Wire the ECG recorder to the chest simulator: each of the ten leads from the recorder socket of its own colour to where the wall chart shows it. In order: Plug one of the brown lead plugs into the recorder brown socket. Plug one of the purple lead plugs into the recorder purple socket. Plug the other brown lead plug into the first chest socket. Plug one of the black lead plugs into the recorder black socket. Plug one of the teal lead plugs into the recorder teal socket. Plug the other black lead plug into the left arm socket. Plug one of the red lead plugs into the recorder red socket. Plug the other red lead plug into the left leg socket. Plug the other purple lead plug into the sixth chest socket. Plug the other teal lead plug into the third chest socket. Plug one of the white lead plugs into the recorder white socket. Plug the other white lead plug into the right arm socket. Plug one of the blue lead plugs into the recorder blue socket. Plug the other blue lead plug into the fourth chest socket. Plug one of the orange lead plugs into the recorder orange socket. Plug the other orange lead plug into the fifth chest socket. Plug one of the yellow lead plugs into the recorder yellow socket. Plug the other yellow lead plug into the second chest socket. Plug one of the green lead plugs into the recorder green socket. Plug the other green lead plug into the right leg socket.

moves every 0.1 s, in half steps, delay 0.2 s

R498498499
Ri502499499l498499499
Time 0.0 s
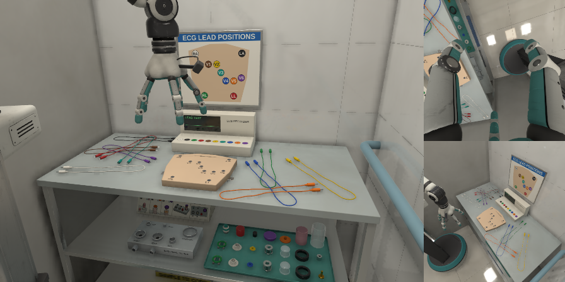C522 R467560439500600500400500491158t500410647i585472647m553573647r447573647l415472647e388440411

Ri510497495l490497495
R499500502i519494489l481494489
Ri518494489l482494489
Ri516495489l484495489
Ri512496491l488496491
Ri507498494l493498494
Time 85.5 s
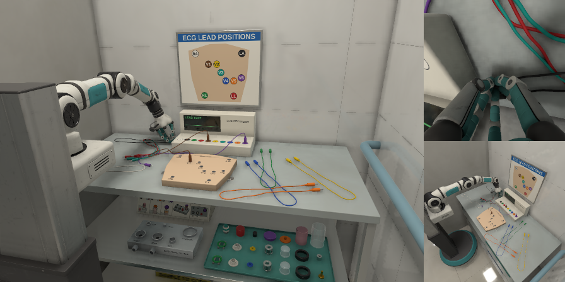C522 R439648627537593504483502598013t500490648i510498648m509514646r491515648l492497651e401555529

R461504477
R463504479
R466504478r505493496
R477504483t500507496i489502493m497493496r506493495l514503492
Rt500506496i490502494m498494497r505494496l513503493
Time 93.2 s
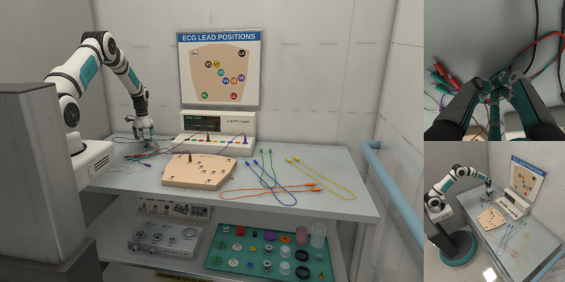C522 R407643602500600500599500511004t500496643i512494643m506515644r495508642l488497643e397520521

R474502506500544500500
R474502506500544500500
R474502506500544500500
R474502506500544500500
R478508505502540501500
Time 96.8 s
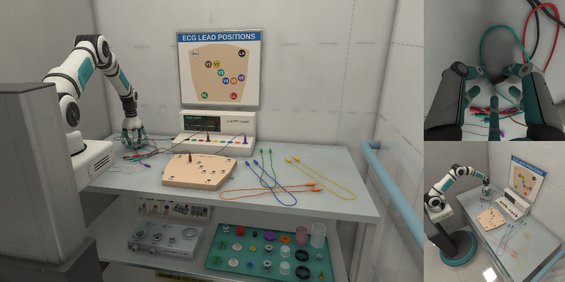C522 R395642606500600500583500444060t500462647i536488647m522531646r478530647l464488647e391520521

R501482498
hold
hold
R506484500499482502500
R512472505496462502500
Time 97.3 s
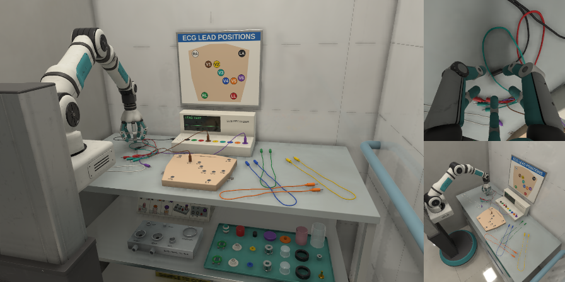C522 R395636606500600500583500444060t500462647i536488647m522531646r478530647l464488647e391518520

R523476517492446501500
R532490525487436500500
R539498531483430498500
R542498531484428497500
R541498530485428495500
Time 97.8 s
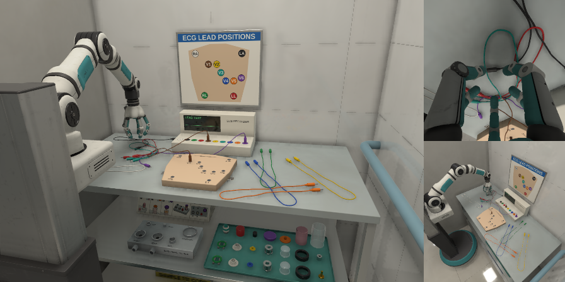C522 R400632610501600493599497485060t500462647i536488647m522531646r478530647l464488647e393527524

R539496528487428491500
R539500528488428490500
R539500528489428488500
R540500527490426487500
R537498527492426485500
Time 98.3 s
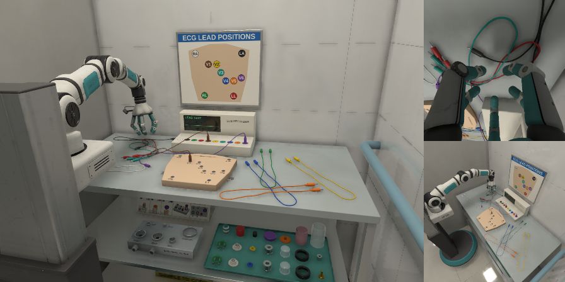C522 R411632618516597485586494550060t500462647i536488647m522531646r478530647l464488647e394547529

R537498527495428485500
R536500528497428485500
R537502527500430484500
R540504524500434484500
R541506522500444487500
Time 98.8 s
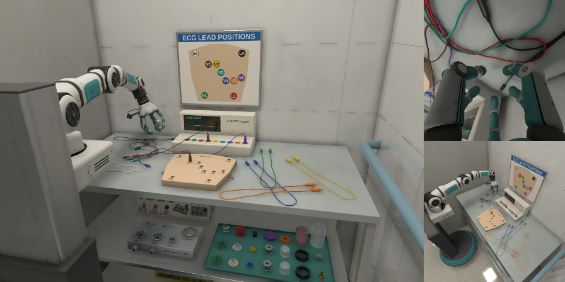C522 R422632627536593497535489593060t500462647i536488647m522531646r478530647l464488647e393548530

R540510518503452490500
R537510516504458493500
R531508513504466493500
R519502508504480495500
R507500501
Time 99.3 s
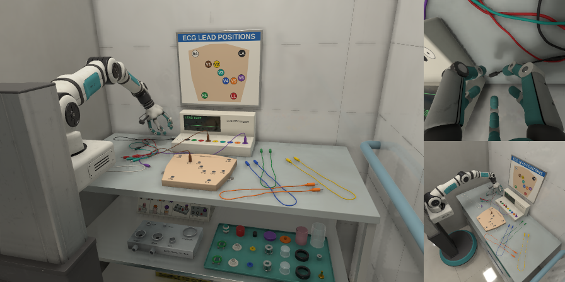C522 R432635634542589517487487598060t500462647i536488647m522531646r478530647l464488647e396541528

hold
hold
Rt500504500i496501500m498497500r503497500l504502500
Rt500508500i493502500m496495500r505494500l507503500
Rt500511500i490503500m494492500r507491500l510504500
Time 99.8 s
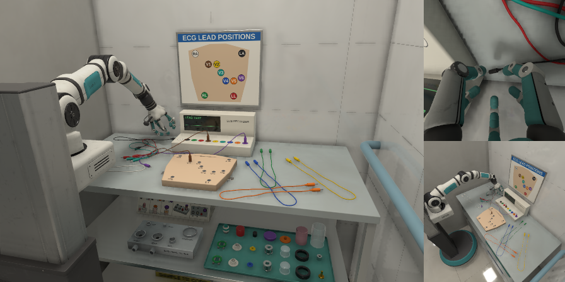C522 R433635635542588521481486597059t500463647i536489647m522531646r478530647l464488647e397541528

Rt500511500i489504500m493491500r507490500l511504500
Rt500506500i494502500m494492500r503495500l506502500
Rt500504500i494502500m497496500r503496500l506501500
Rt500502499i497501499m499498499r502497499l503501499
Rt500506498i492502497m497495498r505493497l508502497
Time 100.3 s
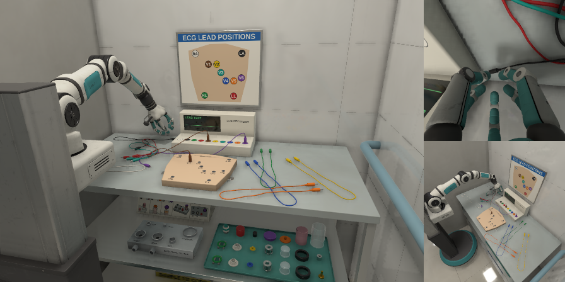C522 R433635635542588521482486597034t500475647i524492647m514520647r485520647l476492647e397541528

R506504500500500503500t500501500i499500500m499499500r500499500l501500500
R513514500502502504500r499501500
R519524503502506507500
R520524504503506508500
R520524504505506507500
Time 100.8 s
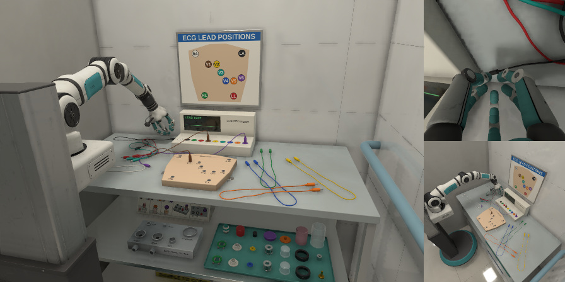C522 R435638636540589520484485598029t500478647i522493647m513519646r487518646l479493647e398544529

R520522504505504507500
R516522503503504505500
R513518503
R509514502
R507514501
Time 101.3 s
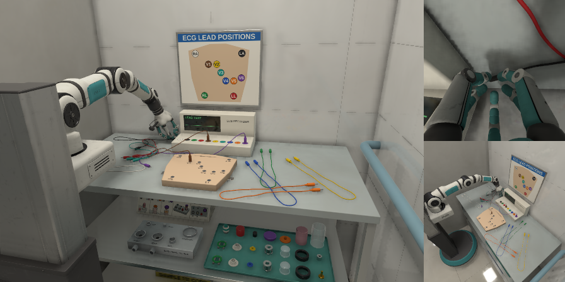C522 R439645638537591521489482598030t500477647i522493647m513519646r486519646l478493647e401553529

R507510501
hold
hold
hold
R501500496t500503500i497501500m499498500r502498500l504501500
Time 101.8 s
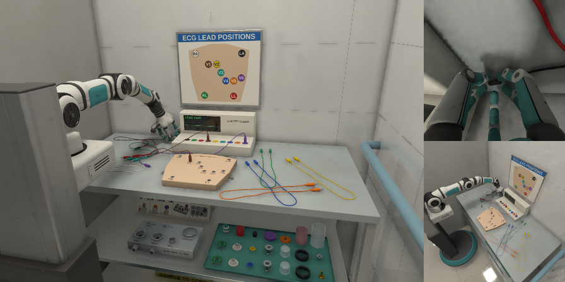C522 R441647638537591521489482598030t500477647i521493647m513519646r486519646l478493647e402557529

R501502496t500505500i495501500m497495500r504495500l505502500
R501504496t500505500m495492500r506492500l506502500
R500504497t500505500i496501500m497496500r503496500l506502499
Rt500505500i496502501m500500499r503496500l506502500
Rt500505500i496502500m501501499r502497500l501501499
Rt500502498i498502498m497495498r502497498l506502497
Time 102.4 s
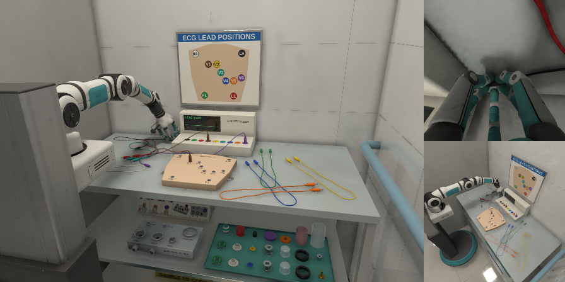C522 R440648638537591521489481598017t500483647i515494646m510514647r491513647l483494648e402558530

Rt500504497i494502496m494491496r505494496l511503494
Rt500503497i494502495m493490495r505493495l513503493
Rt500504497i492503495m493490494r505494495
Ri492504495m493490494r505494495l514505492
Rt500503498i492504495m493490494r505494495l515506491
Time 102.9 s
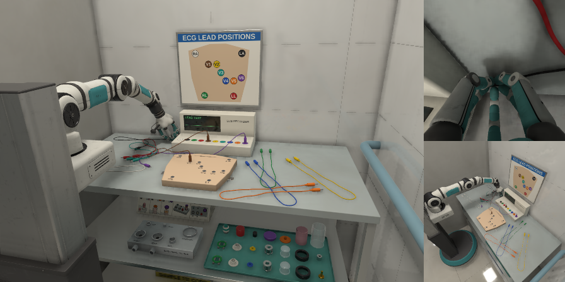C522 R440648639537590522489481598009t500489644i513495645m509513646r494509645l482494648e402558530

Rt500499501i496503498m495494497r501498499l511504494
Rt500499501
hold
hold
R489502488
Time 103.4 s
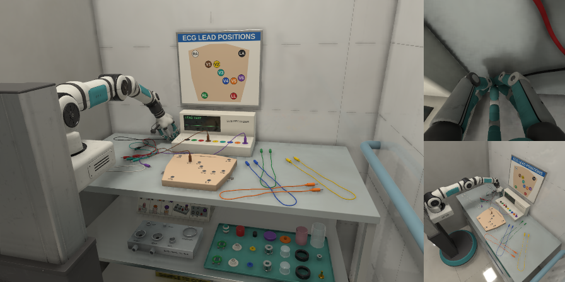C522 R440648639537590522489481598007t500489644i513495645m509513647r495507643l483494648e402558530

R477502480
R470504477m496494496l509503495
R471504475
R470502474r502499499
R471502475
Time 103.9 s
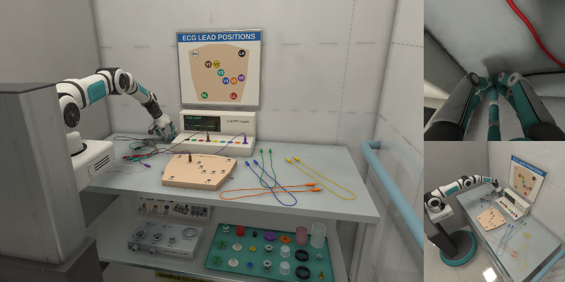C522 R436648636537590522489481598006t500489644i512496645m506510645r493507644l488495645e399549529

R473500477i497501498
R476500479t500501500i496501498m498496498r504497498
R484498488t500502499i495502497m497496497r504496498l506503497
Rt500503499i494502497m496495497r504496497l508503496
Rt500498503i501500503m501502503r499503503l499501502
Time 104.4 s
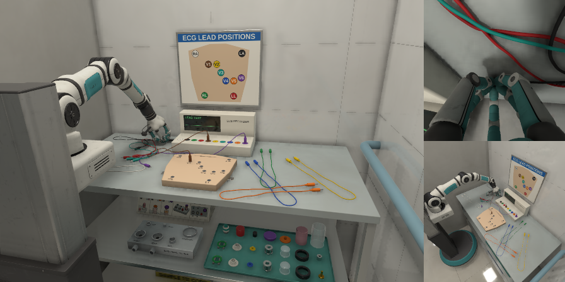C522 R429649630537590521489481598005t500489644i512496644m507509644r494507644l488495645e396542528

R503496497t500497502i501500501m501501501r499502501l500501500
R503494497t500499500i498501499m499499499r501499500l503502498
R506482500500500503500t500498499i500500498m500500498r500500499l501501498
R511468502498502506500t500492501i506498500m504506500r496506501l494498500
R528470508494506510500t500488501i511497501m507510501r492511501l489497501
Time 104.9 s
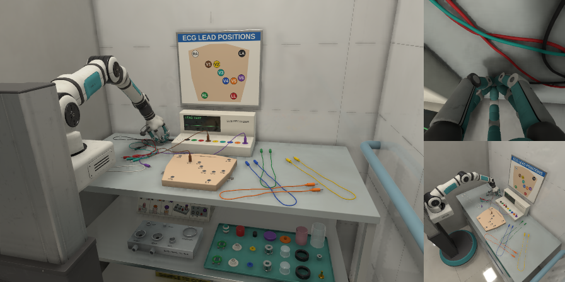C522 R429648630537591521489482598007t500488645i512496646m507510645r493509645l488496646e397541528

R541486514491506516500t500489502i511497502r493511502l489497502
R541504514491506516500l492498501
R530512508494504510500m502503501
R517518502t500499500r499501500
R510516498
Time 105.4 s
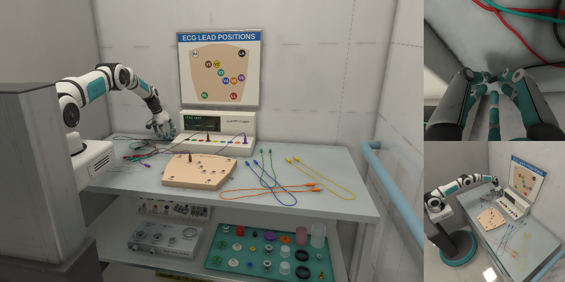C522 R436645634527595514495487599032t500476647i523493647m514519646r486520647l477493647e403554529

R504510498502500501500
hold
hold
Rt500502500i499500500m499499500r501499500l501500500
Rt500505500i495501500m497496500r503496500l505501500
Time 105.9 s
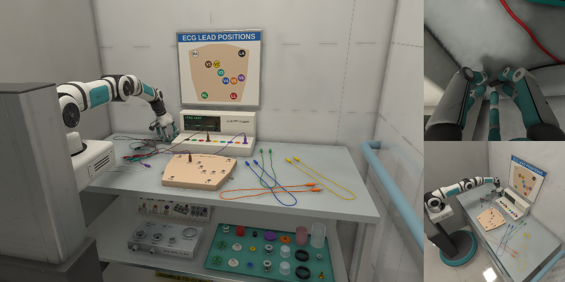C522 R438648634526596513495487599033t500475647i523493647m515520647r486520647l476493647e404559529

Rt500505500
R501498496t500506500i495502500m497496500r503496500l505501500
Rt500502499i499501499m499499499r501499499l502501499
Rt500504498i495502497m496495497r503495497l506502497
Rt500504497i493503496m496494496r504494496l507502496
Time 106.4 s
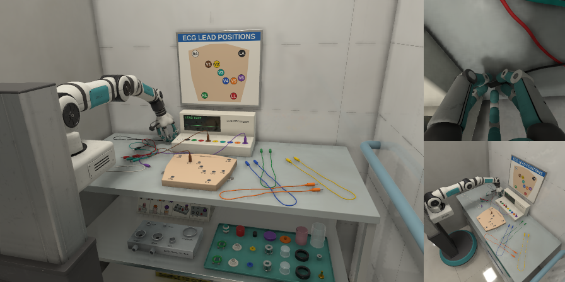C522 R438648634526596513495487599023t500481647i519494647m512516647r489516647l481493647e404559529

Rt500504498m496494497l506502497
R500498494
R495500488498506506500
R489502480497516513500
R485504474497522519500
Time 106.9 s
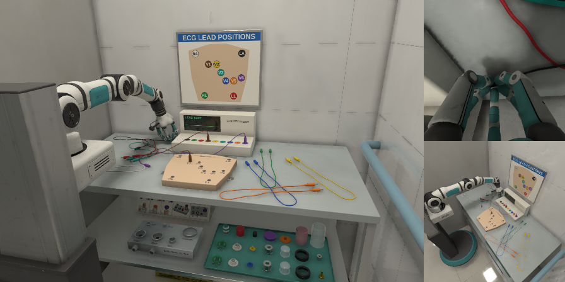C522 R438648634526596513496487599012t500486644i513495644m508512644r492510643l487496643e404558529

R482504469496524520500
R483506467496524520500r501500501
R483506467497524519500
R488504468497526516500i499500500
R489496470495528512500t500501500r501500500l501501500
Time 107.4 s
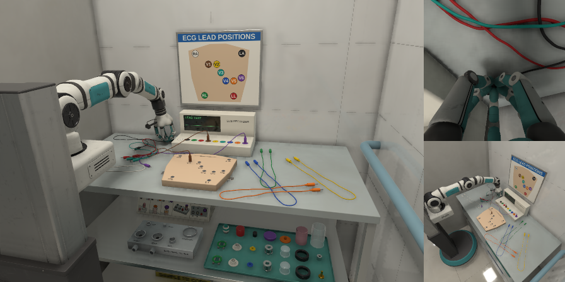C522 R433649627512599507518491598010t500486644i512496643m507510643r493509642l487495643e406553528

R492498469495528509500t500496502i506498503m503504503r497505503l494499503
R492498469497530510500i505499503r498504503l495499503
R494500471498530509500t500500501i499500500m500499500r501499500l501500500
R494498474498530506500t500504499i495502498m497496498r503495498l505501498
R494498474499530504500t500504498m497495497r504495497
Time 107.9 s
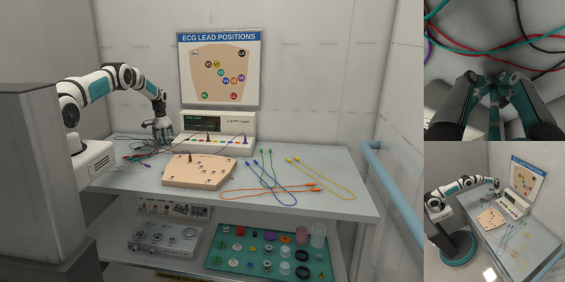C522 R430649620503600502543497590017t500483646i516495645m509513646r491513646l484495645e407545527

R495498475499528502500t500497501i504499502m502503502r498503502l497499502
R495498475499528502500t500496502
R495500475499526502500
R499498483499518502500i502499501
hold
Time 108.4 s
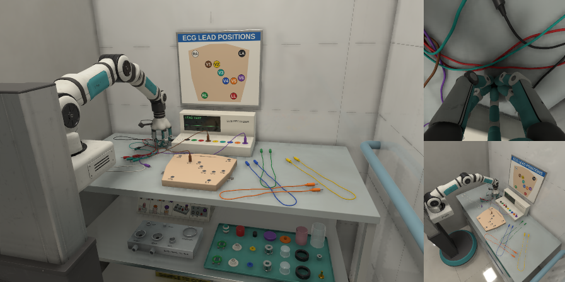C522 R428650614500600500566500575016t500483646i516495646m510513646r491513646l484495646e407538525

Rr499501500
hold
R501496498502498501500t500498500i502500500m501502500r498502500l498500500
R503478508500486500500t500494500i505498500m504505500r496505500l495499500
R507456519500472497500t500492500i507498500m505507500r496506500l493498500
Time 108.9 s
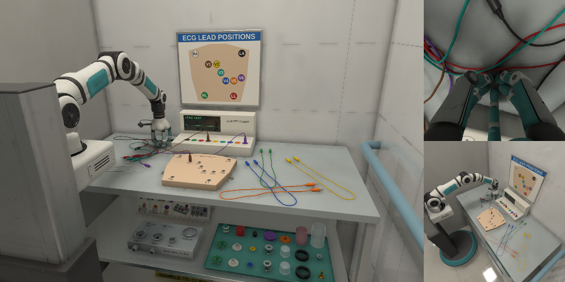C522 R428649612500600500569501572019t500482646i517495646m510514646r490514646l483494646e407538525

R511460528498454493500t500494500m504505500
R515480531495440488500
R515498534495434485500
R516500537496432483500
R515498534499432483500
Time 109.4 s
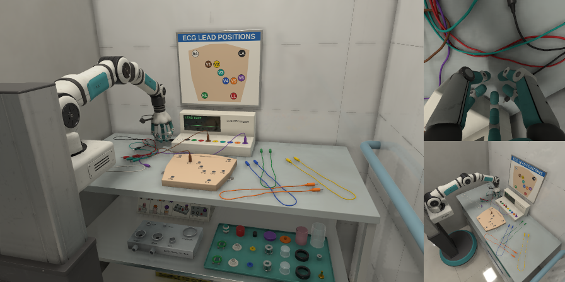C522 R431643620508600498532499595034t500475646i523493646m515520646r486520646l477493646e406545527

R515496534502432483500
R515494534504432483500
R517496533507434482500
R516506527506446487500
R516518519505462491500
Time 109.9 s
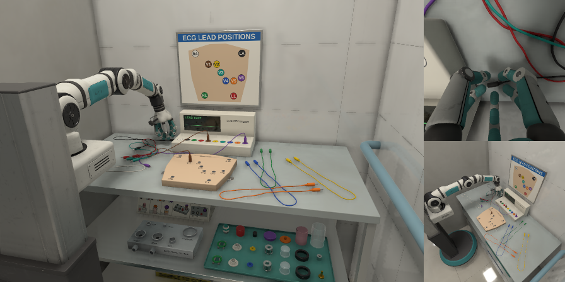C522 R436643631522597509470498595034t500475646i524492646m515520646r486520646l476492646e404551529

R514524512504480495500
R509522505
R504514501
hold
hold
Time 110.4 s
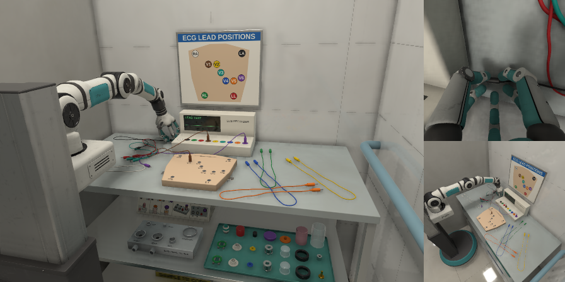C522 R438648635524596515453497588034t500475646i523493646m515520646r486520646l476492646e405557529

hold
Rt500503500i499500501m499498500r501498500l502501500
R501502498t500505500i497501501m497497500r502496500l504501500
hold
R501504496t500505500i496501500m497497500r503496500l504501500
Rt500505500i497501501m498496500r503496500l504501500
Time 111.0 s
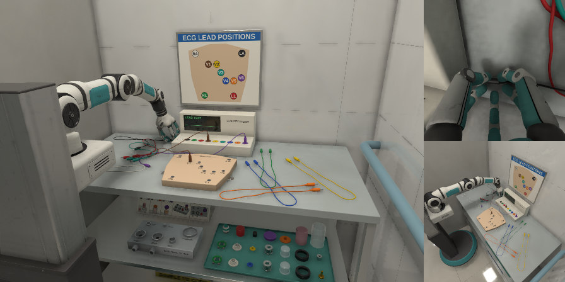C522 R438648635524596516453497588027t500479646i519494646m513518646r487517646l479493646e405559529

Rt500505500i497501501m498496500r503496500l504501500
Rt500505500i502499501m497496500r503496500l505501500
Rt500500499m497495500r503496500l501500500
Rt500499500r503496500l501500499
Rm497494500r503496500
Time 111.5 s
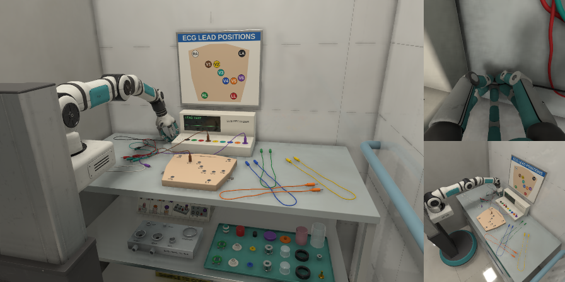C522 R438648635524596516453497588017t500484647i517494646m510515647r491512647l481494648e405558529

Rm497494499r503496500
Rm496494499r503496500
Rm499497498r504495501
Rt500501499m499497498r505494501l502500499
Rt500506497i495502498m495492495r505494495l509502496
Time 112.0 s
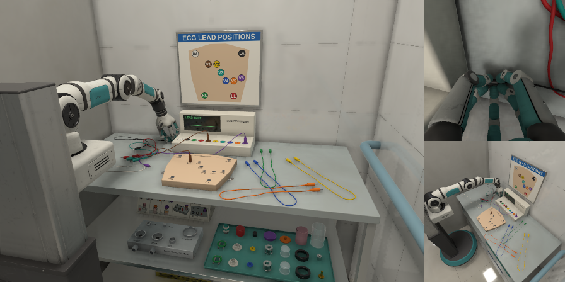C522 R438648635524596516453497588011t500482647i518494646m507511648r494507648l480494647e405558529

R495500488500504500500t500511495i488504494m490486491r509489489l515504493
R487500478500510500500t500514493i483506490m487483487r511486484l520506489
R481500473500514500500l521506488
R479500472500516500500t500510494r509491490l522505486
R481500470499520502500t500510494m489484488r510490490l521506488
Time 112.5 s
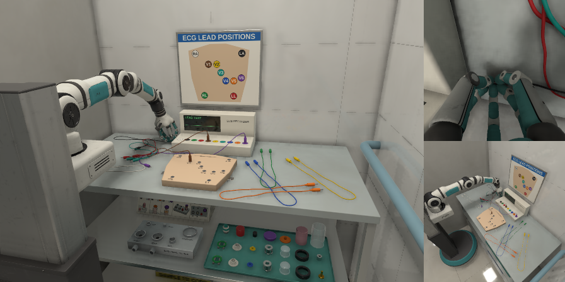C522 R436648632525596515458497591003t500486645i514494645m506509646r496502644l480494648e403551529

R482500469499524502500
R486500470499526502500m490485489
R488502471500528500500
R489502472500530500500
R489502470499530502500
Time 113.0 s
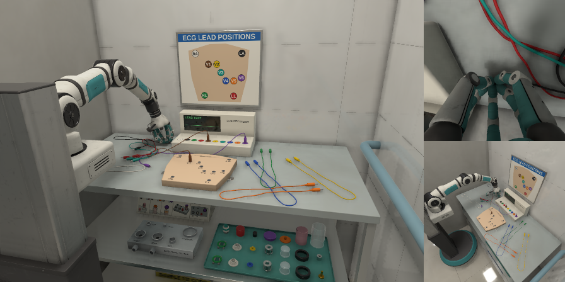C522 R432648625527596509479497598002t500487645i514494645m505508646r495501643l480495648e401544528

R491502471499530502500
R492502472499530502500
R492502472500530500500
R495502472500530500500
R495500472499528502500
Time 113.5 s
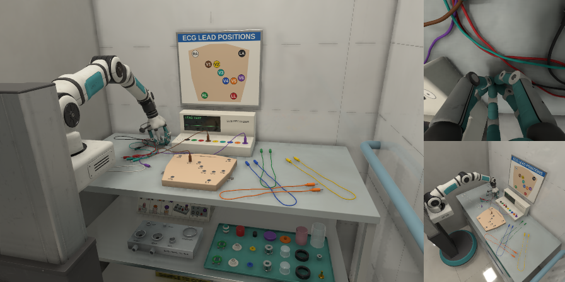C522 R429648618529596501506497600002t500487645i514493645m505508646r495501643l480495648e399541528

R497500473499526502500
R499500483500518500500
hold
hold
R501500496
